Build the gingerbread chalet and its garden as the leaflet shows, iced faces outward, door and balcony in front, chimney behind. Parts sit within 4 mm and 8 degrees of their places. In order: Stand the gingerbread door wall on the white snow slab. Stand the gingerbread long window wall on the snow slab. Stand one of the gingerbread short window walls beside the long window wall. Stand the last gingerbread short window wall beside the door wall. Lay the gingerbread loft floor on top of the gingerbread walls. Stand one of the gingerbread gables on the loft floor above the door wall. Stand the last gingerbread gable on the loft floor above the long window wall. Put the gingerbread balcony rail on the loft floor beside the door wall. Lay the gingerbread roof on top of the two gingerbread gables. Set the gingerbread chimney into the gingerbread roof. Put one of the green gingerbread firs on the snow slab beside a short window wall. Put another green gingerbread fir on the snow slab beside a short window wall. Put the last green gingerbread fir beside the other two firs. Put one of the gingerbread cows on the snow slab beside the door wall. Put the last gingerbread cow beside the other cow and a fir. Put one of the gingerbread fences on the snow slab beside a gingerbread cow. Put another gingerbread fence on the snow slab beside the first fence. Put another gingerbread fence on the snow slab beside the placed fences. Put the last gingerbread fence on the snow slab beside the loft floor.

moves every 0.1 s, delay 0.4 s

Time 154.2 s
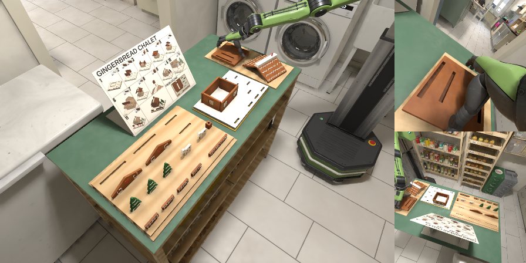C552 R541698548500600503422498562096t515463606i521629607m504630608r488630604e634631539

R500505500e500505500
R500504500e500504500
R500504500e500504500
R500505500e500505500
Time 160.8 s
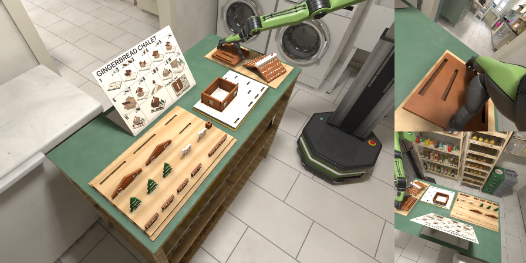C552 R541701548500600502422499562096t515465608i521627609m504627612r488628607e634633538

Rt500503502i500497502m500497501r500498501
hold
hold
Rt500502502i500498501m500498501
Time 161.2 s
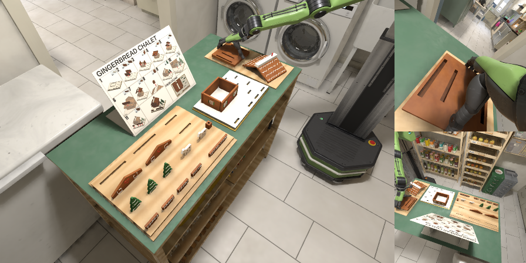C552 R541700548500600502422499562096t515467609i521626610m504626612r488627608e634632538

Rt500501500i500499500m500500501r500501500
Rt500499499i500501499m500502499r500502499
Rt500498497i500503497m500503497r500503497
Rt500498498m500503497r500503497
hold
Rt500499499i500501499m500502498r500503498
hold
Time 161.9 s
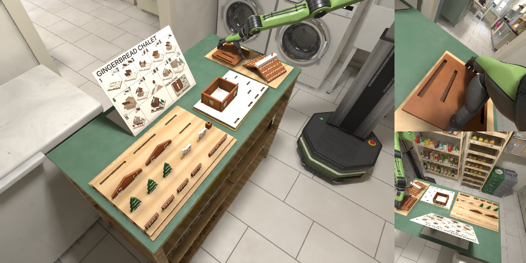C552 R541700548500600502422499562096t515466609i521626610m504626613r488626609e634632538

Ri500501500r500501499
Ri500501500
hold
hold
hold
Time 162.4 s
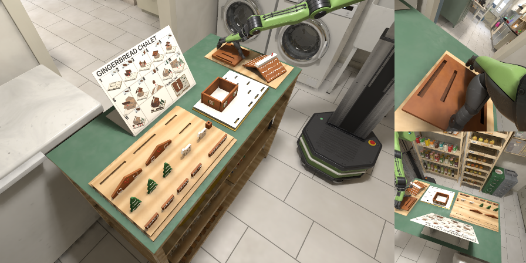C552 R541700548500600503422498562096t515464606i521629607m504630609r488631605e634633538

R501501500
R501503500
R500504500e500503500
R500503500e499504500
R500500500
Rt501500501
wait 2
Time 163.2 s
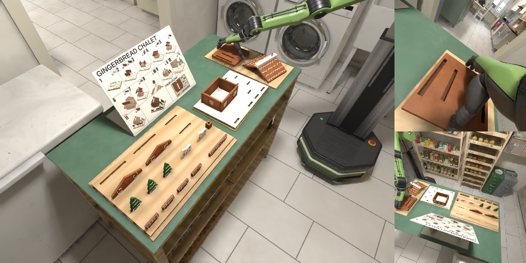C552 R541701548500600503422498562096t515464606i521630607m504630608r488631605e634633538

hold
Ri500498501m500499501r500498502
Ri500495504m500495504r500495504
Rr500495504
Ri500497503m500495504r500495504
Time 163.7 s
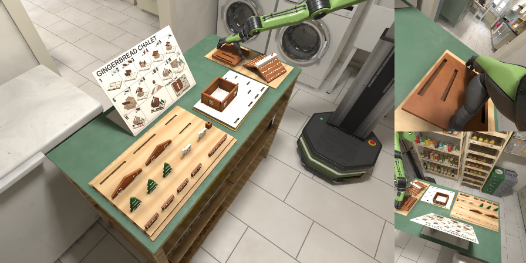C552 R541701548500600503422498562096t515463606i521630607m504630608r488631605e634634538

Rt500502501i499500500m501500500r500495504
Rt500505504i500498501m500499500r500498502
Rt500506504r500499500
Ri500497502r500499500
Rm500498501
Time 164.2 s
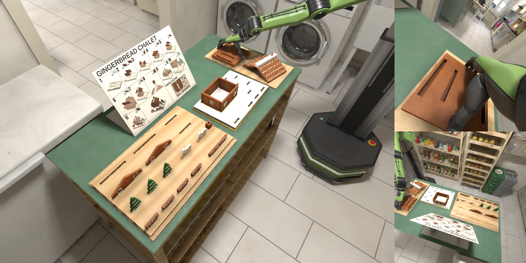C552 R541701548500600503422498562096t515463606i521626610m504626612r488625610e634634539

Rr500499500
hold
hold
hold
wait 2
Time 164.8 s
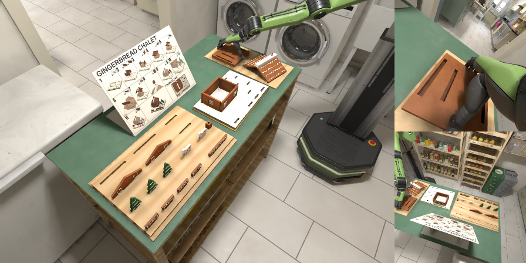C552 R541701548500600503422499562096t515465607i521626610m504626612r488626609e634633538

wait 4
B502500500
B511500500
B523500500
B528500500
B521500500
hold
Rt505504503i501498501
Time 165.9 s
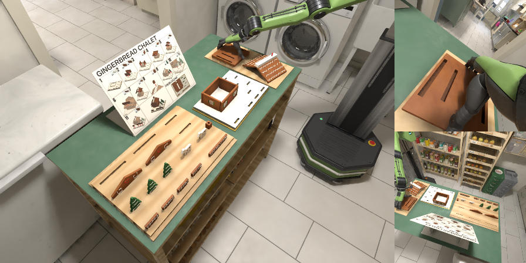C552 R541701547500600502422499563096t514465607i521626611m504626612r487626609e633633537

hold
hold
Rt499503502i500498501
hold
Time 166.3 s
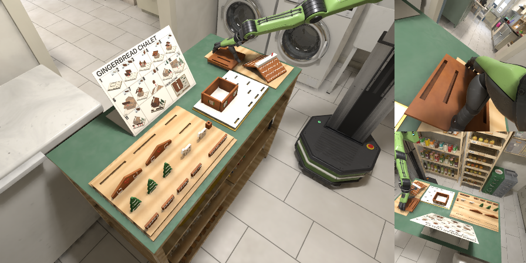C552 R534701539501600503422499562096t511465607i521625611m504626612r487626608e627633530

hold
R500500500500500500500
Rt500501501i500499500m500499500r500499500
Rt499500500i500501499m500501499r500501499
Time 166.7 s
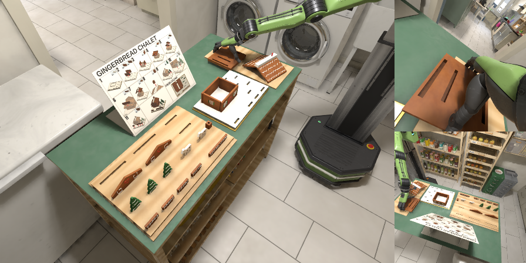C552 R535701540500600503422499562096t515465607i521625611m504625612r488625609e627633531

Ri500502498m500502498r500502498
Rr500502499
Rt500501500
hold
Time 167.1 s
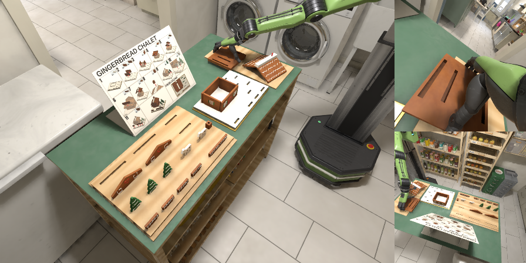C552 R535701540501600502422499562096t515465607i521625610m504625612r488625609e627633530

hold
R500496501t501501501e500496500
R500488501e500488500
R500479500i500501499m500501499r500501499e500481501
R501475500t500499500i500502499m500503498r500503498e500478501
R501475500i500502499e500477500
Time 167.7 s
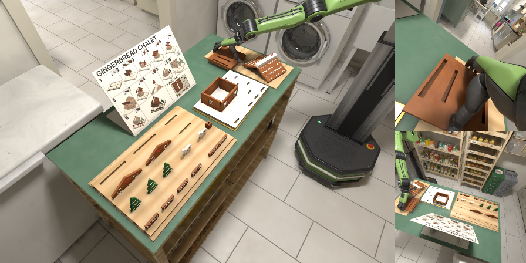C552 R535701540501600502422499562096t514465606i521627608m504627610r487628607e627633531

R501479500t500498499r500502498e500478500
R500487500e500484499
hold
R500499499
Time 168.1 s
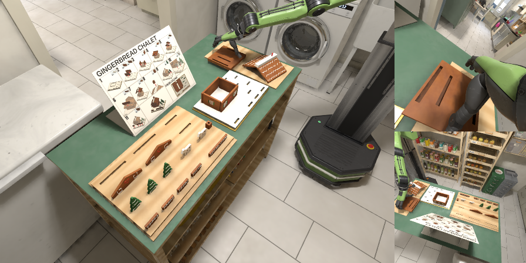C552 R535692540501600503422499563096t515465607i521629608m504629609r487630606e627626531

hold
hold
hold
hold
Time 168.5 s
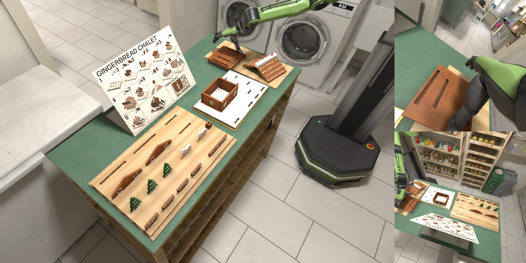C552 R535687540500600502422499562096t515464606i521629607m504630608r487631604e627619531

Rt500503504i500496505m501498502r500495503
Rt501510510i501489510m501491508r500467511
Rt501518513i502481514m502483513r501424495
Rt501519512i502481512m502480514r502420466
Rt502514507m501484509r502448455
Rt501508503i501493503r502483469
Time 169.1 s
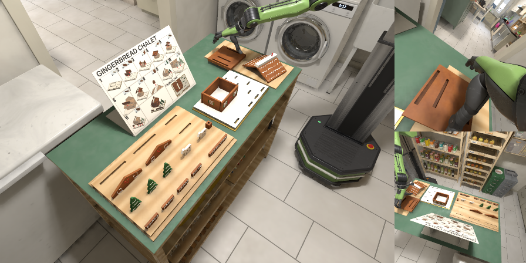C552 R535687540501600503422499562096t515465609i521628610m504629609r487627606e627620531

Rt499503501i500497501r501497489
Rr501499494
R501499501t498510502i500490501m500492500r500500496
R501497502501498498500t499515501i500484501m500487500
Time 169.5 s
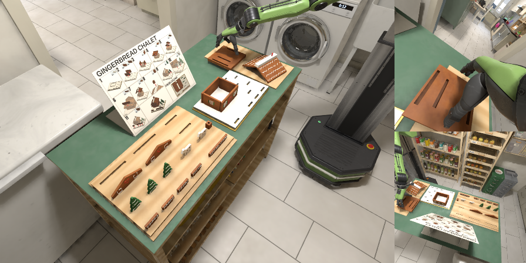C552 R535687540500600503422499563096t517486622i524608624m506608624r489541575e627620531

R502495504503497496500t500514501i500486500m500487500
R504493506504496494500t500508500i500488500m500487500
R505490508505494492500t500506500i500487500m500488500
R506487510506491490500t500507500i500487500m500488500
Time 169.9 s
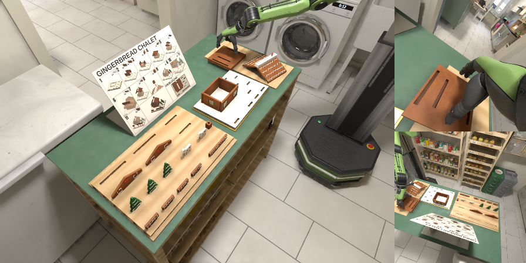C552 R535687540501600503422499562093t515492624i524599625m506602625r490540567e627619531

R508486511506490489500t500510500i500488500m500488500
R509485511506490488500t500511500i500495500m500489500
R509485511505490488500t500511500i500496500m500495500
R509485512505489488500t500509500i500498500m500496500
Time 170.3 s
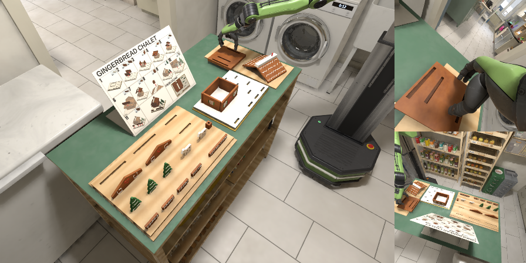C552 R537684543510599510417503556062t515506625i524581625m506585625r490540566e626617531

R510485513504489488500t500505499i500495499m500497499r500500499
R510485513504489488500t500501500i500499500m500499500
R511485511503489489500t500506499i500498500m500498500
R511485511503489489500t501516497i499494499m500494499r500500497e498488504
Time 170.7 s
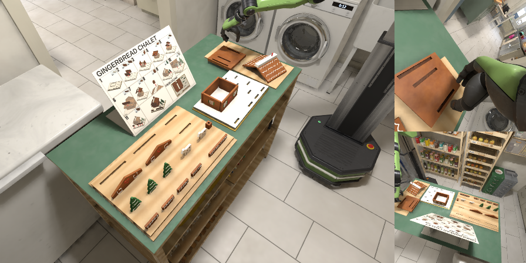C552 R541678548525595520411514543040t515518625i524573625m506574625r490540566e625612532

R511484512502489488500t500501500i500500501m501500500r500500501e498492506
R510484511502489488500t500495501i500503501e498494506
R510484511501488489500r500500502
R511485511501488489500m500501501
